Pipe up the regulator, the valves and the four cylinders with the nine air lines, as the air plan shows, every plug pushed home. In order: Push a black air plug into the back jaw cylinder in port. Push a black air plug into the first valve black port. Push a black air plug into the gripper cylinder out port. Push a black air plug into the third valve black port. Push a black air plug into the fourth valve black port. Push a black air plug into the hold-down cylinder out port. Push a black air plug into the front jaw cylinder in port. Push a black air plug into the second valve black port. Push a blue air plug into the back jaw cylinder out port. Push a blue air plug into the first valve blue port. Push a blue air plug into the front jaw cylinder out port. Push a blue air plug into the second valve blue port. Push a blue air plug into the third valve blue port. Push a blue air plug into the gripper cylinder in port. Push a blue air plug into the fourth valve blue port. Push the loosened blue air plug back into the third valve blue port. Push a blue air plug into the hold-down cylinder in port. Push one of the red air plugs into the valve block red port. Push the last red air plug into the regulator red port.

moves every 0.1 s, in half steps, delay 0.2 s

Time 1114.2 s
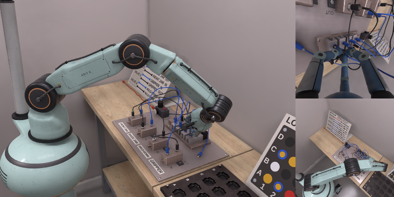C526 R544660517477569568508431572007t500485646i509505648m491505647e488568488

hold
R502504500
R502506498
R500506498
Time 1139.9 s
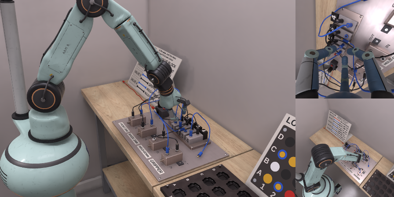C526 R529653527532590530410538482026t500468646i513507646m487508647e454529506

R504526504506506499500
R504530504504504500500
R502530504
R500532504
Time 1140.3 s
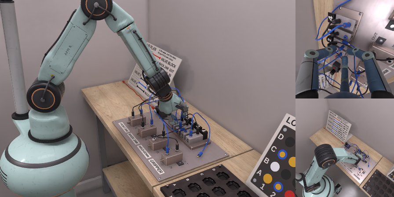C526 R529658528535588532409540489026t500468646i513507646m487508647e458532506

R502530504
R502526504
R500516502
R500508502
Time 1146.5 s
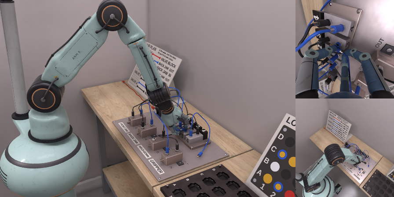C526 R531672529536588532409541490018t500468646i508505647m492505647e468540507

R489494491
R489494491
R491492491
R493490491
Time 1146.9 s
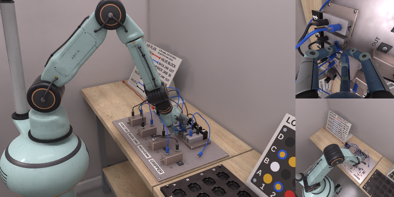C526 R529671528536588532409541490018t500468646i508505647m492505647e467539507

R493486491
R493486493
R495484494
R498484496
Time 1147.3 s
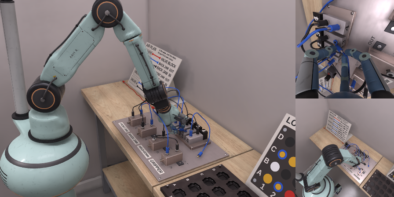C526 R527668526536588532409541490018t500468646i508504647m492505647e464537505

R498484496
R498484496
R500484496
R500484496
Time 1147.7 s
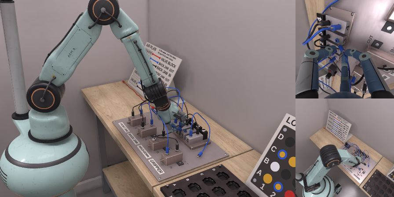C526 R527665525536588532409541490017t500468646i508504647m492505647e461534505

R500484496
R500484498
R500482498
R500482498
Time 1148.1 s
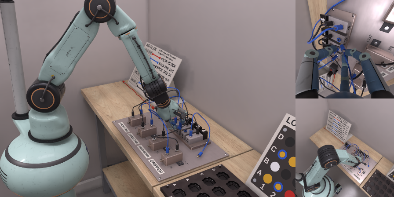C526 R527661524536588532409541490017t500468646i508504647m492505647e459532504

R500484498
R500488498
R500492498
R500496500
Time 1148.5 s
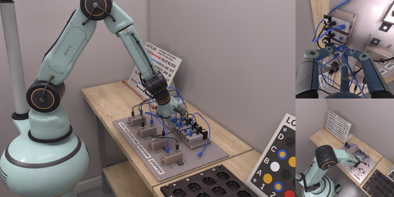C526 R527658524536588532409541490017t500468646i508504647m492505647e456530504

hold
hold
hold
hold
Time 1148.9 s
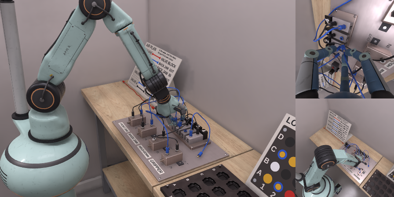C526 R527657524536588532409541490017t500468646i508504647m492505647e456530504

hold
Rt500513500
hold
hold
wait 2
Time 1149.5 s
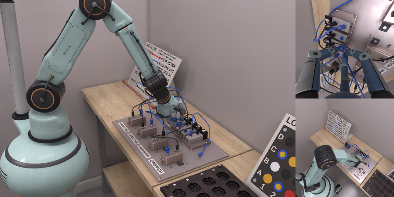C526 R527657524536588532409541490010t500479647i508504647m492505647e456530504

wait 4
Rt500510500
hold
Rt500510500
hold
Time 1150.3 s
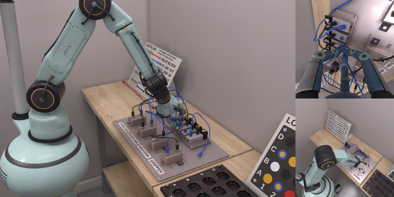C526 R527657524536588532409541490004t500488647i508504647m492505647e456530504

hold
Ri499499500
hold
hold
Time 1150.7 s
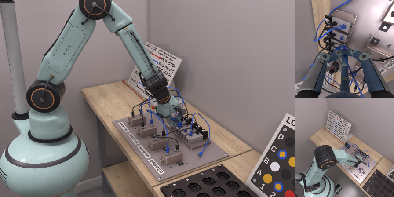C526 R527657524536588532409541490002t500491647i508505647m492505647e456530504

hold
hold
R502494500496492502500
R502486500494486503500
R504482500492482503500
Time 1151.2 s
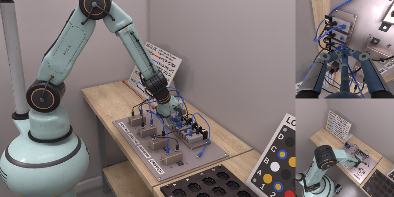C526 R527657524535588532409540489002t500491647i508505647m492505647e456530504

R504482500491478505500
R506486499489476505500
R508488501489474505500
R508490501491474505500
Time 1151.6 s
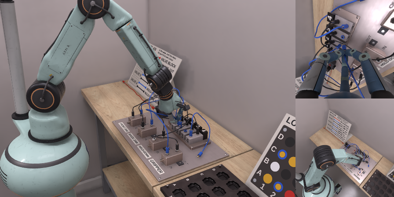C526 R528653524527591531411536471002t500491647i508505647m492505647e455530504

R510492501491476505500
R510492501489476505500
R512492503489474505500
R512494503490474503500
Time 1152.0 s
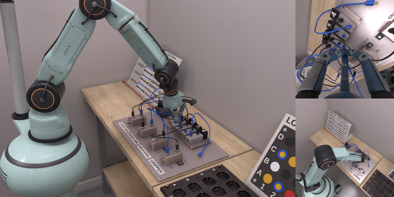C526 R529652524519594528416530454002t500491647i508505647m492505647e457531505

R512494503490476503500
R512496503489476505500
R513496505489476505500
R511496505489474505500
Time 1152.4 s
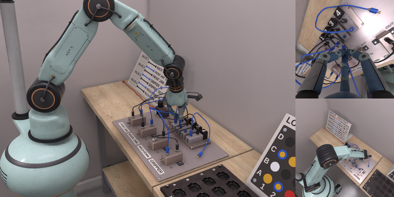C526 R531650524511597523426523437002t500491647i508505647m492505647e460533506

R511498505491474505500
R511498505490476503500
R511500505488476503500
R509500507489474505500
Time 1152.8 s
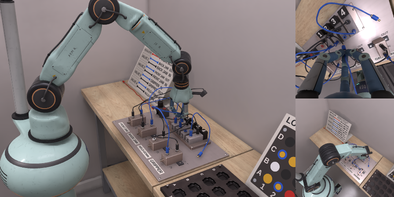C526 R534650525503599517439515422002t500491647i508505647m492505647e463536508

R511500509489474505500
R511502507489476505500
R511504505489476505500
R509506507491474505500
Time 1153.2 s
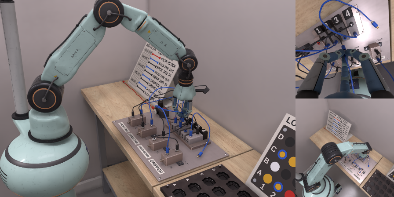C526 R536650526497600508454506411002t500491647i508505647m492505647e466539511

R509506507490474503500
R509508507488476503500
R509508507489476505500
R509510505491476505500
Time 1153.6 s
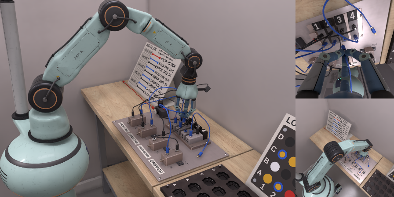C526 R538651527493600499472498404002t500491647i508505647m492505647e470543514

R506512503491476505500
R505512506492480503500
R500512504494488501500
hold
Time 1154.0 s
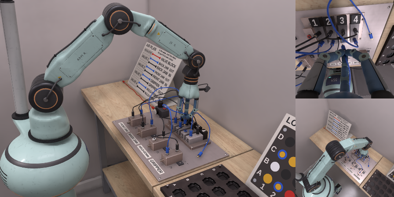C526 R539653528490599490491489401002t500491647i508505647m492505647e473547517

R500502500
R500500500500500500500
hold
hold
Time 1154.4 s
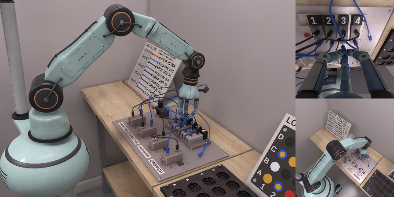C526 R539654528491599488493488401002t500491647i508505647m492505647e473548518

hold
hold
hold
hold
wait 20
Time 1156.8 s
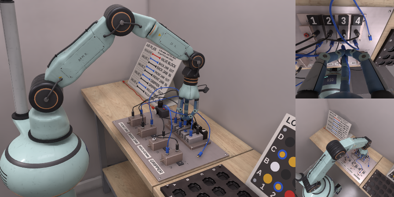C526 R539654528491599488493488401002t500491647i508505647m492505647e473547518

hold
hold
hold
hold
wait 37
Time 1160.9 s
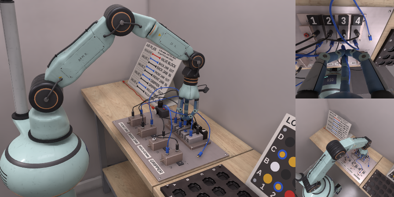C526 R539654528491599488493488401002t500491647i508505647m492505647e473547518

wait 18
R500502500498500500500
R500504500496500498500
R500508502494500497500
R500510504491500495500
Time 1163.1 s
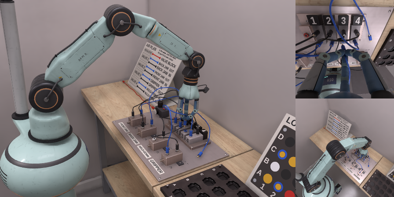C526 R539655528491599487493487401002t500491647i508505647m492505647e473548518

R500510504491500495500
R500508502491500495500
R500508502494500497500
R500506502494500499500
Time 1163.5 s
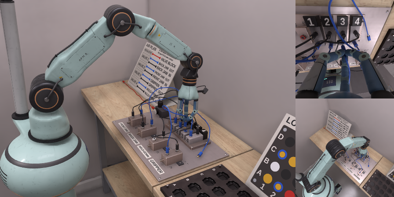C526 R539657529494598482492481402002t500491647i508505647m492505647e473548520

R500504500
hold
hold
hold
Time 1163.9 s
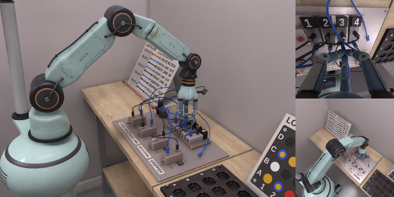C526 R539658529495597478492478403002t500491647i508505647m492505647e473549521

hold
R500502500
R502504500
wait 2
R500502500
